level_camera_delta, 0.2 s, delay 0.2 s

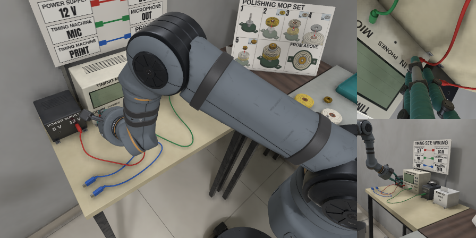R -206 572 497, -50 57 65, 35 82 -46, 22. Camera 633, 5 75 66, 100 -7 0

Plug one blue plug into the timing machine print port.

R504489487500485500499
